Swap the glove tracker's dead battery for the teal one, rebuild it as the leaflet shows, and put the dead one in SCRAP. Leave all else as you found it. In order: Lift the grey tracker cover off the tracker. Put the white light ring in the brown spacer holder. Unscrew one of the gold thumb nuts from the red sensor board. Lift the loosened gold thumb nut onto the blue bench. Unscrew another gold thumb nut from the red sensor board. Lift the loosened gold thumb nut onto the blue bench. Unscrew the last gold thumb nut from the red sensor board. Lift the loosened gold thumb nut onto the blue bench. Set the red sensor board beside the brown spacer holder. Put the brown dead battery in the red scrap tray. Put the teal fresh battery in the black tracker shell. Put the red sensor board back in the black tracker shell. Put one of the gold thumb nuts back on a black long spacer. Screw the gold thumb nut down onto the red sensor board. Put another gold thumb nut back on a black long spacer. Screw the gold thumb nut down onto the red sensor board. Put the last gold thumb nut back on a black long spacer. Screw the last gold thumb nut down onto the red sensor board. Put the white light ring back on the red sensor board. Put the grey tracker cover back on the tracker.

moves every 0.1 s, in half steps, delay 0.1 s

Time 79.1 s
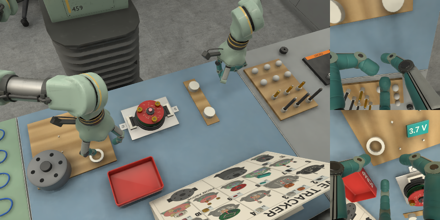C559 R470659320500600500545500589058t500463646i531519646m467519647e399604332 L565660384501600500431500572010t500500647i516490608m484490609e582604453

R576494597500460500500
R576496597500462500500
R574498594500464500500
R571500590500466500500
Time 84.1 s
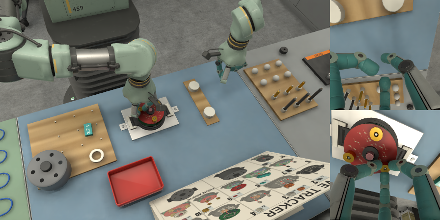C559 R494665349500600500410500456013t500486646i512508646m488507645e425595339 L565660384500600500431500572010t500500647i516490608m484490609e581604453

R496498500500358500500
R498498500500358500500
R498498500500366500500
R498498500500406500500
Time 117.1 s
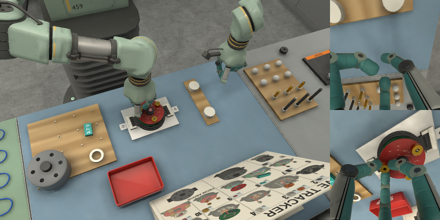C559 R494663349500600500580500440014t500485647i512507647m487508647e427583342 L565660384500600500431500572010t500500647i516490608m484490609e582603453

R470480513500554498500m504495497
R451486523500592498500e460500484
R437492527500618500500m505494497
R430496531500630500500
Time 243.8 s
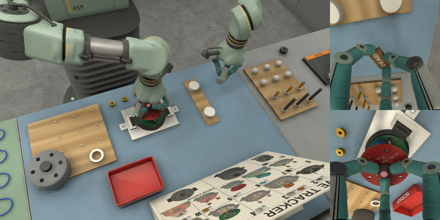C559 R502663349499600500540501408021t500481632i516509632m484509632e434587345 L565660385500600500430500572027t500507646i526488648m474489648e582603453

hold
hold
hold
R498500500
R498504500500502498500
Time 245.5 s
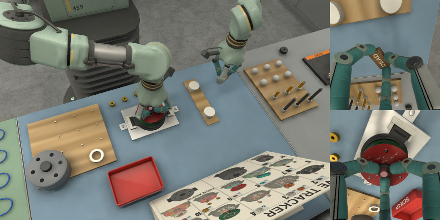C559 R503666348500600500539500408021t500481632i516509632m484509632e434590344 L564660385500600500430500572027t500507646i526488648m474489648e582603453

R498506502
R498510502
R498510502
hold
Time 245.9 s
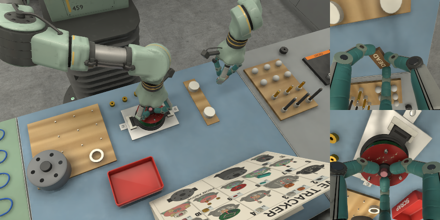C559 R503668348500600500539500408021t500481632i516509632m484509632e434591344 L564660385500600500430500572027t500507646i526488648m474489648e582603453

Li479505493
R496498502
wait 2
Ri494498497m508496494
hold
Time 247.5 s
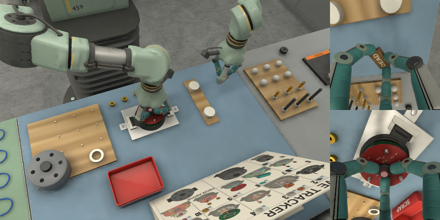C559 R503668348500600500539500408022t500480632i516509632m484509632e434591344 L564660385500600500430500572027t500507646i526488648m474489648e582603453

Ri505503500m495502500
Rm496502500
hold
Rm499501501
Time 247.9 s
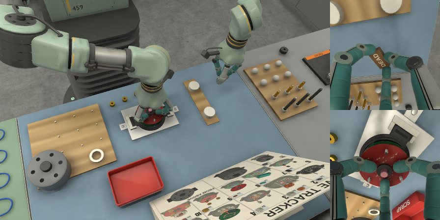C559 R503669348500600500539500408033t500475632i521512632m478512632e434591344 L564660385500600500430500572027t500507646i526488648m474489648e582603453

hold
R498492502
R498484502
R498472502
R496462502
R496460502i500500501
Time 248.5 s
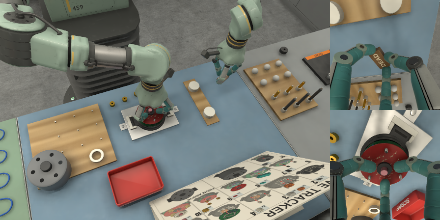C559 R503667348500600500539500408033t500475632i521512632m478512633e434590344 L564660385500600500430500572027t500507646i526488648m474489648e582603453

R496464502
R498474502
hold
hold
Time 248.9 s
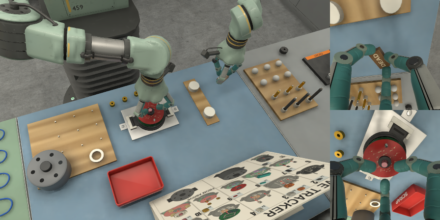C559 R503661348501600500539500408034t500475632i522512633m478512633e433586345 L564660385500600500430500572027t500507646i526488648m474489648e582603453

hold
R496496502t500499501
Rt500493506i506503505m494503505
Rt500478513i521512514m479512514
Rt500457515i534520515m466520515
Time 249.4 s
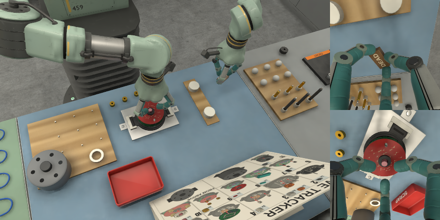C559 R503660348500600500539500408040t500471636i524514636m476514636e433586345 L564660385500600500430500572027t500507646i526488648m474489648e582603453

Rt500457509i539523509m461523509
Rt500465501i529517501m472517501
Rt500482498i518511498m482511498
Ri508505498
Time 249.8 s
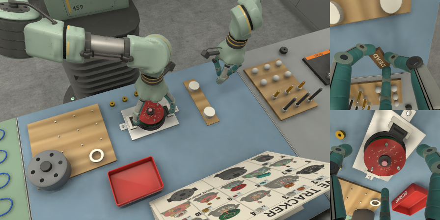C559 R502660348500600500539500408135t500423648i565538648m435538648e433586345 L564660385500600500430500572027t500507646i526488648m474489648e582603453

Rt500497499i504502499 Li479505492
R496498504t500505500i497498500m503498500
R490498515t500515500i490494500m510494500
R481498530500498500500t500513500
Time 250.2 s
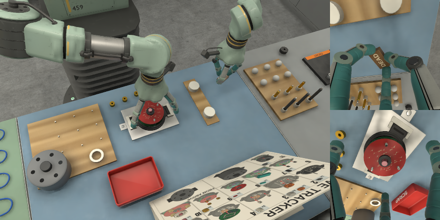C559 R502660349500600500539500408142t500421647i568540647m432540647e433586345 L564660385500600500430500572027t500507646i526488648m474489648e582603453

R473496543498490500500t500509499i492495499m508495499
R471496549500482500500t500505499i492495499m508495499
R468496551500476500500t500504500i491495500m509494500
R468498553500474500500t500505500i490494500m510494500
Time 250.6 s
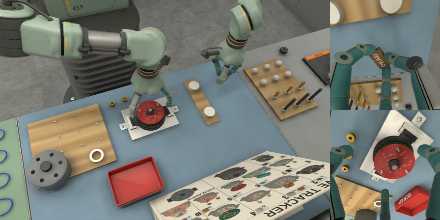C559 R498660356500600500545500411114t500435646i556532647m444533647e430584344 L564660385500600500430500572027t500507646i526488648m474489648e582603453

R468498553500474500500t500506500i490494500m510494500
R468500553500474500500t500507500i490494500m510494500
R470502551500474500500t500508500i490494500m510494500
R471506549500474500500t500508500i490494500m510494500
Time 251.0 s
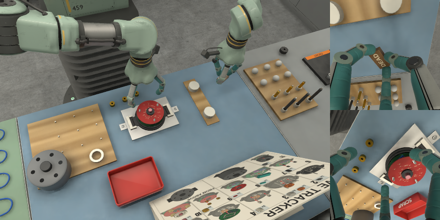C559 R493660365501600499559499419091t500442647i545526647m455526647e428582344 L564660385500600500430500572027t500507646i526488648m474489648e582603453

R473516543500474500500t500508500i490494500m510494500
R478528536502476500500t500508500i489494500m511494500
R486536523502478502500t500510500i489494500m511494500
R491536513500482502500t500512500i489494500m511494500
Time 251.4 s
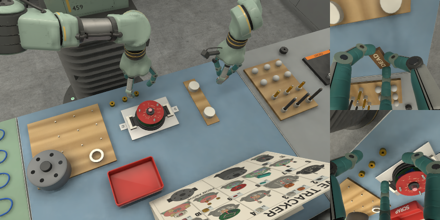C559 R489664372500600500570499429066t500452647i533519647m467519647e429584343 L564660385500600500430500572027t500507646i526488648m474489648e582603453

R495524506500488500500t500512500i489494500m511494500
Rt500512500i493496500m509495500
Rt500512500i495497500m505497500
Rt500512500i496498500m504498500
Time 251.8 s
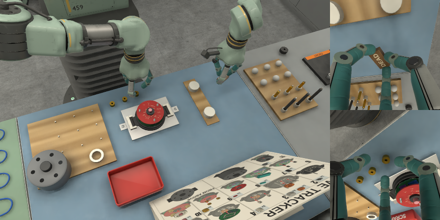C559 R489668373500600500575500434039t500467647i522513647m479512647e429586343 L564660385500600500430500572027t500507646i526488648m474489648e582603453

Rt500502500i496497499m504498499
Rt500504498i491495497m508495497
R498498500t500501499i499499499m501499499
R498504500t500506499i496498499m503498499
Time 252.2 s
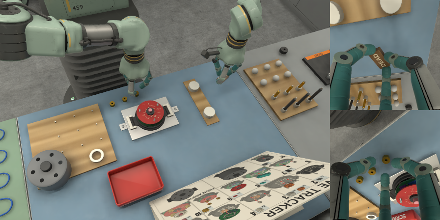C559 R489668373500600500575500434025t500474646i516509646m485509645e429586343 L564660385500600500430500572027t500507646i526488648m474489648e582603453

R498510500t500501501i504502501m496502501
R498514500t500503501i503502501m497502501
R498516500t500501500i499500500m501499500
R498516500t500501501i502501501m498501501
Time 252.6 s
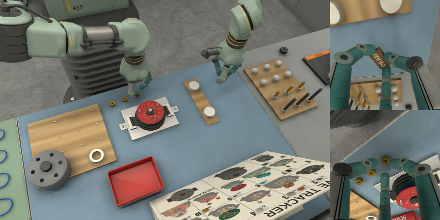C559 R489670372500600500575500434026t500478646i518510646m482510646e430587343 L564660385500600500430500572027t500507646i526488648m474489648e582603453

R498516500
R498518500m498501501
R498522500
R498520500t500501499
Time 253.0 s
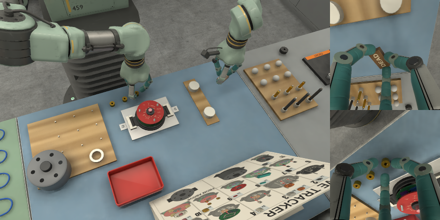C559 R489674372500600500575500434027t500478647i518511647m482510647e431590342 L564660385500600500430500572027t500507646i526488648m474489648e582603453

R498514502
R498506502
R498502502
hold
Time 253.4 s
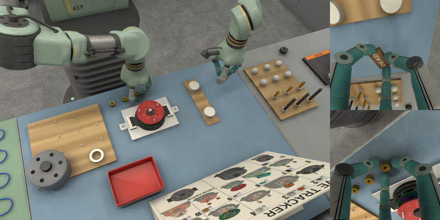C559 R489676372500600500575500434026t500479646i519511647m481510647e431591342 L564660385500600500430500572027t500507646i526488648m474489648e582603453

hold
Rt500504501i495497500m505497500
hold
Rt500505500
Rt500503499i497498499m503498499
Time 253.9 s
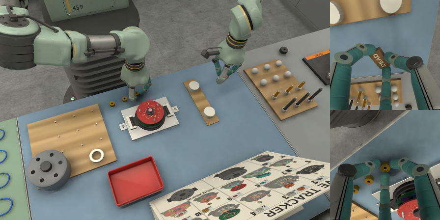C559 R489676372500600500575500434019t500482647i515509647m485508647e431591342 L564660385500600500430500572027t500507646i526488648m474489648e582603453

Rt500506497i493496496m507496496
Rt500509496i489494494m511494494
Ri489494494m511494494
hold
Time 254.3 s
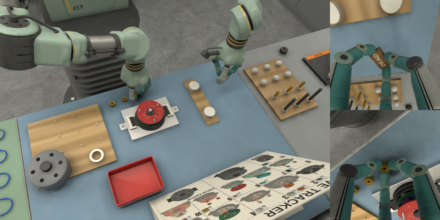C559 R489676372500600500575500434013t500486646i513507646m487507646e431591342 L564660385500600500430500572027t500507646i526488648m474489648e582603453

hold
R498488502
R498474500
R500448496500502500500
R503428486500504500500
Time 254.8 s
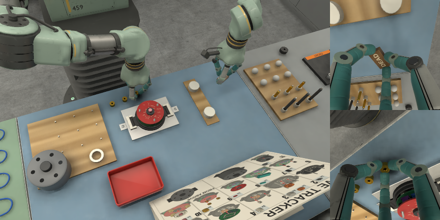C559 R489675372500600500575500434013t500486646i513507646m487507646e431590342 L564660385500600500430500572027t500507646i526488648m474489648e582603453

R518418462500508500500
R531422433500510500500
R546444408500512500500
R553470395500510500500
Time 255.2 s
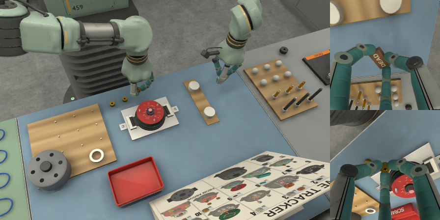C559 R493661364500600500572500430013t500486646i513507646m487507646e429582344 L564660385500600500430500572027t500507646i526488648m474489648e582603453

R556490393500510500500
R551496399500510500500
R539496420498508500500
R526496444498506498500
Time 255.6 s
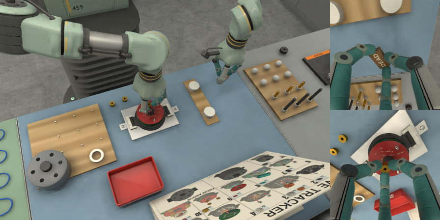C559 R503659346499600501567501426013t500486646i513507646m487507646e435585346 L564660385500600500430500572027t500507646i526488648m474489648e582603453

R513498471
hold
hold
hold
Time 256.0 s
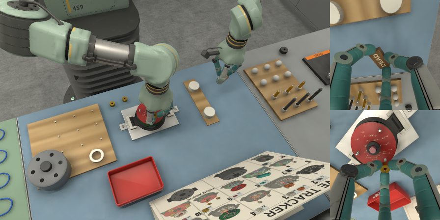C559 R506659340500600500566500425013t500486646i513507646m487507646e436586347 L564660385500600500430500572027t500507646i526488648m474489648e582603453

hold
R496498502
R496504502
R496508502
R498512502
R498512502
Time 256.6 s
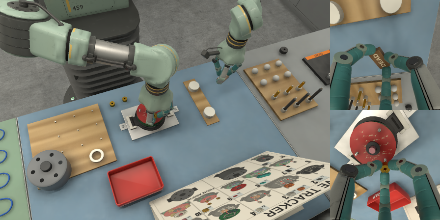C559 R506660340500600500566500425013t500486646i513507646m487507646e436587346 L564660385500600500430500572027t500507646i526488648m474489648e582603453

R498512502
R496512502
R496510502
R496510502
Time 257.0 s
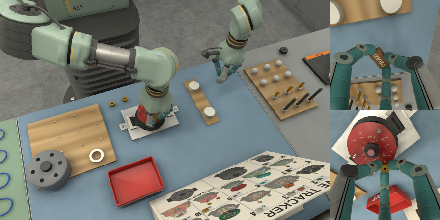C559 R506663340500600500566500425013t500486646i513507646m487507646e437588346 L564660385500600500430500572027t500507646i526488648m474489648e582603453

R498510500
R498510500
R498504500
Ri489496496m510496496
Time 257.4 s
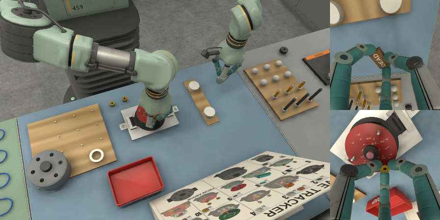C559 R506665340500600500566500425013t500486646i513507645m487506645e437589346 L564660385500600500430500572027t500507646i526488648m474489648e582603453

hold
hold
R496500500500520500500
R496500500500544500500
R498500500500582500500
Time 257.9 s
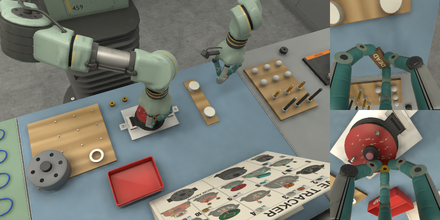C559 R506665340500600500558500418013t500486646i513507646m488507646e437589346 L564660385500600500430500572027t500507646i526488648m474489648e582603453

R498500500500616500500
R498500500500638500500
R498500500500646500500
R498500500500648500500
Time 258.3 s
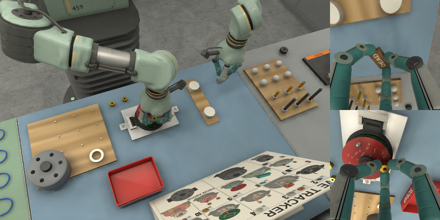C559 R506665340500600500488500401013t500485646i513507646m488507646e437590346 L564660385500600500430500572027t500507646i526488648m474489648e582603453

R498498498500650500500
R496498498500650500500
R496498498500650500500
R496500498498650500500
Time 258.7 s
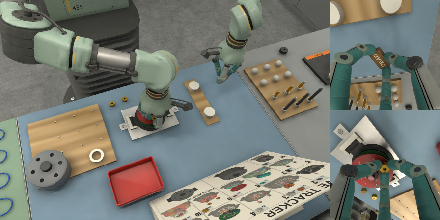C559 R506665340500600500415500447013t500485646i512507646m487507646e437591346 L564660385500600500430500572027t500507646i526488648m474489648e582603453

R496498498498650500500
R496498498498650500500
R496498498500648498500
R496498498500648498500e500516496
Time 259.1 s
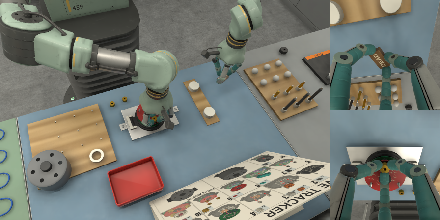C559 R506665340500600500406500533013t500486646i512507646m487507646e436591345 L564660385500600500430500572027t500507646i526488648m474489648e582603453

R496498498500650500500
R496498500500650500500
R496498500500650500500t500506498i491496495m511496495
R496498500500650500500t500505498m510496495
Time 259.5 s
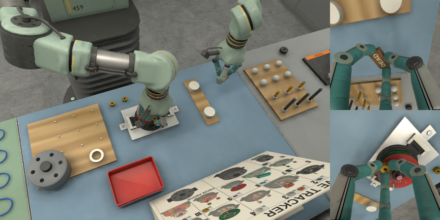C559 R506665340500600500466500594013t500487646i512508647m487508647e436593344 L564660385500600500430500572027t500507646i526488648m474489648e582603453

R496498500500650500500t500504498i491496495
R496498500500648500500i492497496m508496496
R496498502500648500500t500503498i492497496e500522496
R496498502500648500500i491496495m508495495
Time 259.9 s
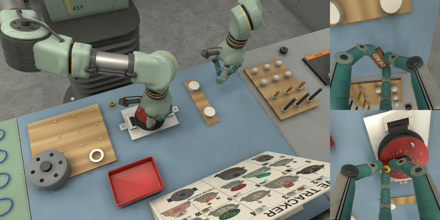C559 R506665340500600500553500585013t500487646i513508647m488508646e435595344 L564660385500600500430500572027t500507646i526488648m474489648e582603453

R496498502500648500500t500505498i488495494m510494495
R496498502500648500500
R496496500500640500500m510494495
R498496500500598500500t500506497
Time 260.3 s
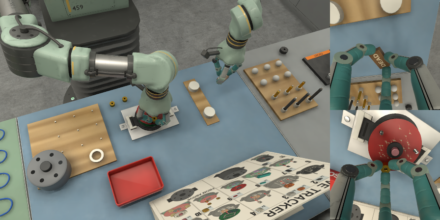C559 R506665340500600500599500513013t500487646i513508646m488508646e435598343 L564660385500600500430500572027t500507646i526488648m474489648e582603453

R498496500500550500500m510494494
hold
hold
Ri487496494m509495495
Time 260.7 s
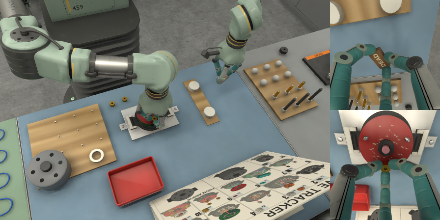C559 R506665340500600500600500491013t500486646i514507646m488507646e435599343 L564660385500600500430500572027t500507646i526488648m474489648e582603453

hold
Rt500504498i490497496m507496497
R498492500t500501500i497499499m503499499
R498488500498492500500t500499500i501500500m499500500
R498482500498472500500t500498500i502501500m498501500
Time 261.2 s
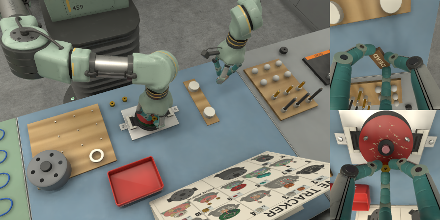C559 R506664340500600500600500492015t500485646i515508647m488508646e435599343 L564660385500600500430500572027t500507646i526488648m474489648e582603453

R498478502500448500500t500497499i502502499m497502499
R496480502500416500500m497502500
R496488504500388500500t500497500i501501500
R498492502500370500500t500498501m498501501
